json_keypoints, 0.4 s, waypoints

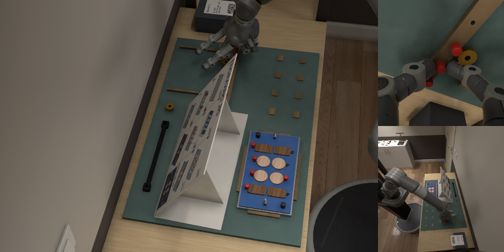R 678 -104 49, 18 -9 -98, 68 73 6, 14, tips 0 -20 176, 30 121 160, 0 18 178, -30 124 157. Base. Camera 86 1221 1487, 32 -53 -78, -88 -47 -4
{"arm": {"points": [656.4, -93.5, 166.3, 666.6, -116.4, 47.7, 689.9, -91.2, 49.8], "thumb": [0.0, -20.0, 176.0], "index": [30.3, 121.2, 160.1], "middle": [0.0, 17.7, 177.9], "ring": [-30.3, 124.3, 157.1]}, "base": [0.0, 0.0, 0.000]}

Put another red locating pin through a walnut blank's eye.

{"arm": {"points": [656.6, -93.5, 167.7, 671.6, -111.1, 49.5, 685.2, -96.5, 50.7], "thumb": [0.0, -15.0, 176.0], "index": [30.3, 124.2, 157.3], "middle": [0.0, 13.9, 178.0], "ring": [-30.3, 123.9, 157.5]}, "base": [-0.1, 0.0, 0.000]}
